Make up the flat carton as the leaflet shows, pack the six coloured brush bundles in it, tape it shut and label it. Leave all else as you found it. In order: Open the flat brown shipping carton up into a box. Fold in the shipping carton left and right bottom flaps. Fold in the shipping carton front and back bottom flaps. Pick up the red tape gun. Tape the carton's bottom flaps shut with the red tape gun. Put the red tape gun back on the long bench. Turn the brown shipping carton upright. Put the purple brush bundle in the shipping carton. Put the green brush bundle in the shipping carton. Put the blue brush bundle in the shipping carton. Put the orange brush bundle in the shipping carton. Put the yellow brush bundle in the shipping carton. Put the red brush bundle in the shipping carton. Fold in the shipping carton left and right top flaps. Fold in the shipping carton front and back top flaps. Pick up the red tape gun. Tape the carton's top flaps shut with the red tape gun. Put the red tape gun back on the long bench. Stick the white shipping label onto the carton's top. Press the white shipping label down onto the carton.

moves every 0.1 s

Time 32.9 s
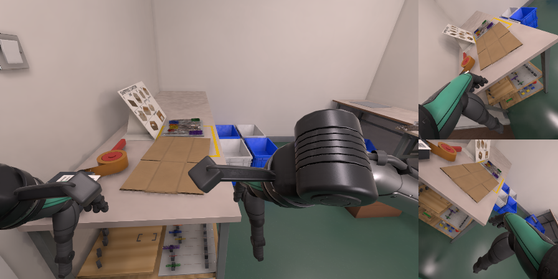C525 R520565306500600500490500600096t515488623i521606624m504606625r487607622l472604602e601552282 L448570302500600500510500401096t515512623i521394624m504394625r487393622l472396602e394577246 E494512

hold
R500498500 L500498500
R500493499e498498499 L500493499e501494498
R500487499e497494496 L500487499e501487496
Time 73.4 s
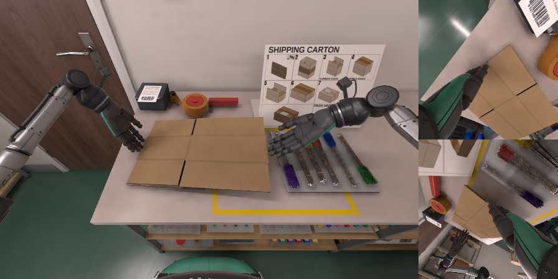C550 R546583337401499512499600500028t555604574i527643597m504651604r483645598l461621588e618566249 L452600348594533488532405496030t555396574i527356597m505345600r483355597l460379588e401572270 E500545

R503511500m500485514 Lm500518517
R503514500500501504500 Lm500518517
R502515500 Lm500519517
R500515500501500503500
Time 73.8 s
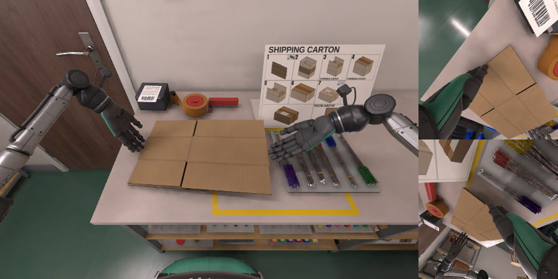C550 R548588337401499513499600500026t555604574i527643597m504648608r483645598l461621588e618567247 L453600348594532487532405496029t555396574i527356597m504348603r483355597l460379588e401572269 E500545

R500515500
R500515500m500491507 Lm500514512
R499514499m500492507
R499514499500500502500m500493506 Lm500513511
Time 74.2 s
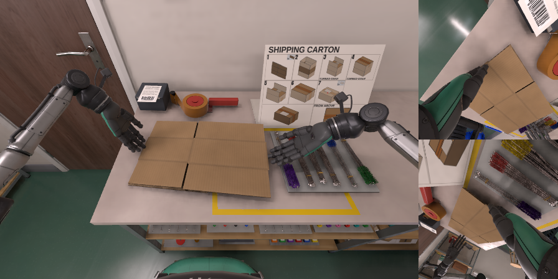C550 R549594336401499513499600501026t555604574i527643597m504647609r483645598l461621588e618569246 L453600348594532487531405496027t555396574i527356597m504352608r483355597l460379588e401572269 E500545

R500513500m500496504 Lm500512510
R502509500500500502500m500496504 Lm500509507
R504504499500501501500m500497503l500499500 Lm500507506
R505496498500501499500m500497503
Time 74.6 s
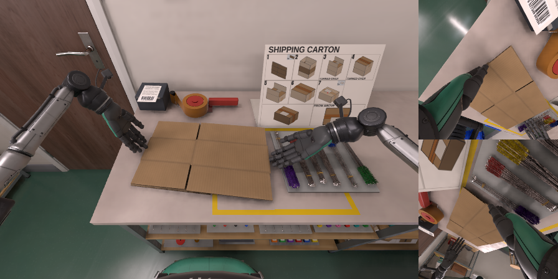C550 R551597336401500513500600500027t555604574i527643597m504648607r483645598l461620589e617569246 L454601348595530487530405497025t555396574i527356597m505355610r483355597l460379588e402573269 E500545

R504489498499500498500 Lm500505504
R502481499499500498500m500498502l499504495e507488502 Lm500503502
R500477499500500498500m500499501 Lm500501500
R499483499m500500499 Lm500500499
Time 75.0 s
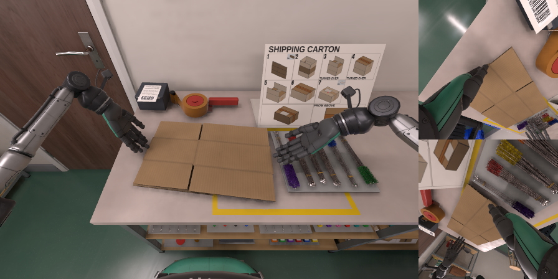C550 R552590335401504513504600500026t555604574i527643597m504647609r483645598l461620589e620565246 L454600348595528487528404497024t555396574i527356597m504357612r483355597l460379588e402573269 E500545

Rm500505495 Lm500495496
Rm500506494 Lm500493494
Rm500505495 Lm500493494
R500499501 L500499500m500494494l500501500
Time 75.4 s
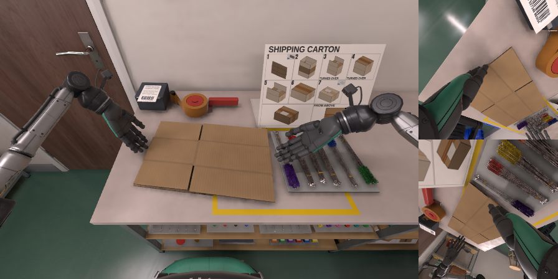C550 R552589335401504513504600500029t555604574i527643597m504653603r483645598l461621588e620564246 L454600348595528487528404497028t555396574i527356597m504350606r483355597l460379588e402573269 E500545

R500494501e498497500 L500494500e502496499
R500486500e496491500 L500485500e505489499
R501477500e496485499 L500476499501500500500m500499499l499496495e507483499
R500473499e496483499 L500473499e508481499
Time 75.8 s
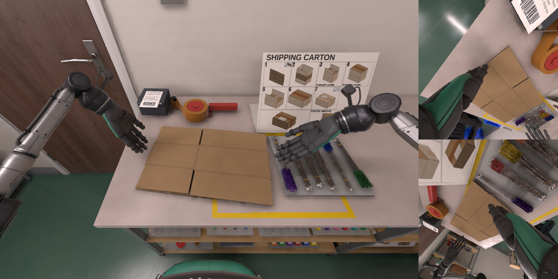C549 R552588338401504513504600500029t555604574i527643597m504653602r483645598l461621588e619567248 L454599350595528488528404496029t555396574i527356597m504347602r483355597l461381590e403576271 E500545

R500475499e496482499 L500475499e507480499
R500478500e496482499 L500478500e507480500
R500481500e496483499 L500481500e507480500
R500482501e495484499 L501483500e508481500
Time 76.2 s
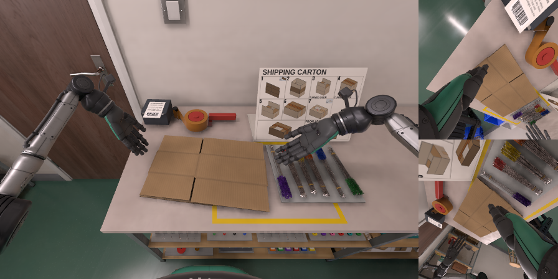C547 R552588340401504513504600500029t555604574i527643597m504653602r483645598l461621588e618569250 L454600353595528487528404496029t555396574i527356597m504347602r483355597l460379588e406577273 E500545

R500487500e494485499 L500487500e509482499
L500495500499500500500
hold
hold
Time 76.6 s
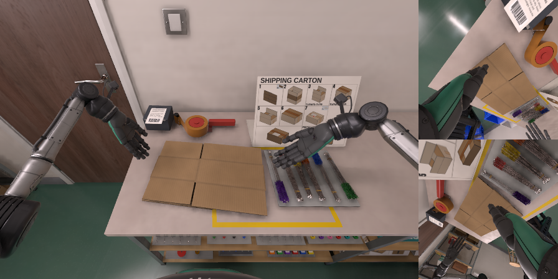C547 R552592341401504513504600500029t555604574i527643597m504653602r483645598l461621588e616570252 L454603354595528487527404497029t555396574i527356597m504347602r483355597l460379588e409577275 E500545

R500499501
hold
B499500500
B490500500
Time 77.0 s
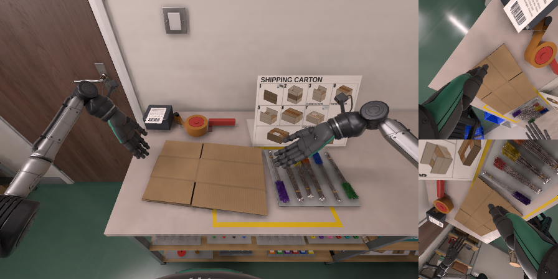C547 R552592341401504513504600500029t555604574i527643597m504653602r483645598l461621588e616570251 L454603354595528487528404497029t555396574i527356597m504347602r483355597l460379588e409577274 E500545

B474500500
B459500500
B450500499
Rl500499500 B447500499
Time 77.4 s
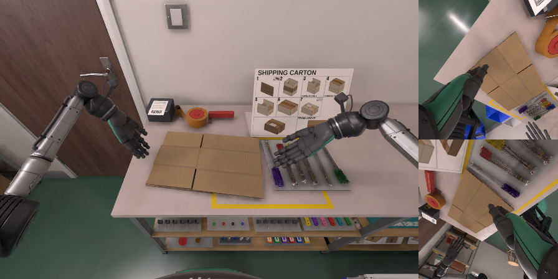C547 R552591342401504513504600500029t555604574i527643597m504653602r483645598l461621588e616570255 L454602354595528487527404497029t555396574i527356597m504347602r483355597l460379588e409577278 E500545

B451500500
B463500500
Rl499504495 B479500500
hold
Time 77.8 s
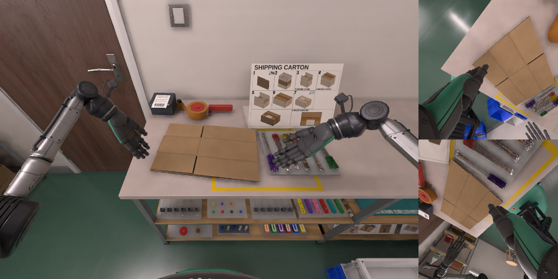C546 R552591342401504513504600500029t555604574i527643597m504653602r483645598l461619590e616571253 L454602354595528487528404496029t555396574i527356597m504347602r483355597l460379588e409578276 E500545

hold
hold
hold
hold
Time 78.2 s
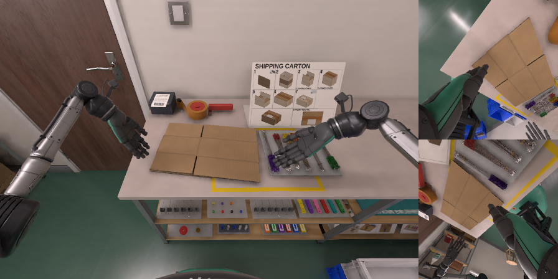C547 R552591341401504513504600500029t555604574i527643597m504653602r483645598l461621588e616570251 L454602354595528487528404497029t555396574i527356597m504347602r483355597l460379588e409577274 E500545

hold
hold
hold
Rt501500500l500500499
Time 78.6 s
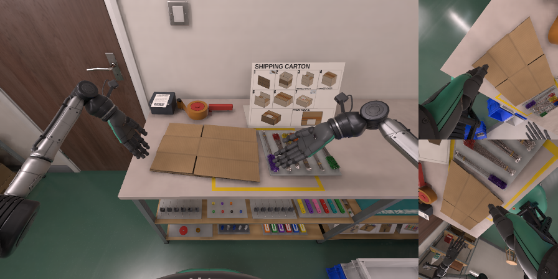C547 R552591341401504513504600500029t555604574i527643597m504653602r483645598l461621588e616570251 L454602354595528487528404497029t555396574i527356597m504347602r483355597l460379588e409577274 E500545

Rt513490506i499495506m500497503r500499500
Rt523464523i497487513m500485512r501497504
Rt511434540i495472522m500469519r503483514l503498503
Rt475413545i496471520m500464518r504476518l507492507
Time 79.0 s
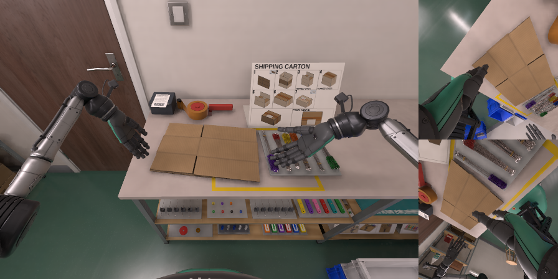C547 R552591342401504513504600500053t576559604i523624615m504631618r484635607l463618592e616570251 L454602354595528487528404497029t555396574i527356597m504347602r483355597l460379588e409577275 E500545

Rt445417529i497480512m500469511r503474516l509489509
Rt450449512i499487506m500482504r502483509l507492507
Rt471471499r501486506l504495504
Rt488488497r501491503l502496503
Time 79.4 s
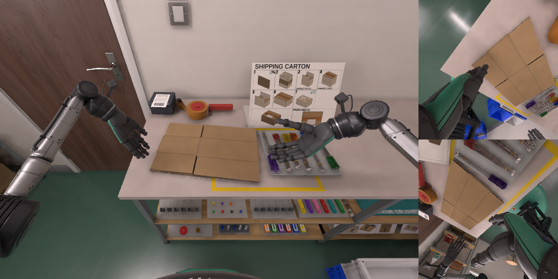C547 R552591341401504513504600500096t522492624i521607624m504607625r487611621l471607601e616570251 L454602354595528487528404497029t555396574i527356597m504347602r483355597l460379588e409577274 E500545

Rt492494498l501497502
hold
Rt497500500
hold
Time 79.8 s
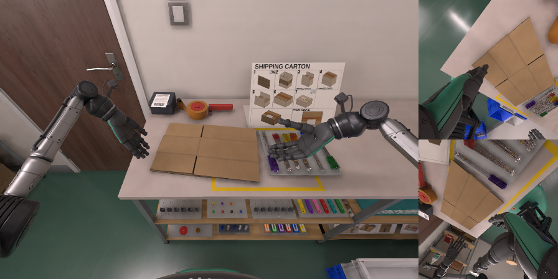C547 R552591341401504513504600500096t515488623i521606624m504607625r488607622l472602603e616570251 L454602354595528487528404497029t555396574i527356597m504347602r483355597l460379588e409577274 E500545

R497503500504497495500l500502499 L499502498503505501500
R494506500508494490500 L499505496506511503500
R493507501510493488500 L499507494508514504500
R493508501509493487500 L500507494508514504500
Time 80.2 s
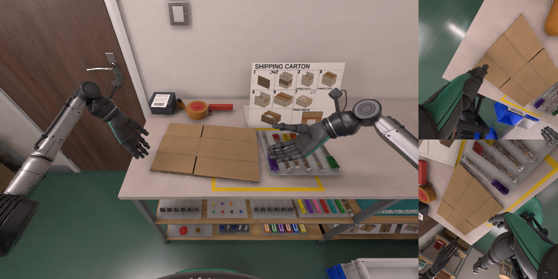C547 R550594341401516506516598511096t515488623i521606624m504607625r488607622l472604602e616570253 L454605352591533476530406484029t555396574i527356597m504347602r483355597l460379588e409577275 E500545

R492507501510493487500 L500507493508514504500
R492507501510492487500 L500507493508514504500
R492507501510492487500 L500507493508514503500
R492508501510493487500 L501507494508513503500
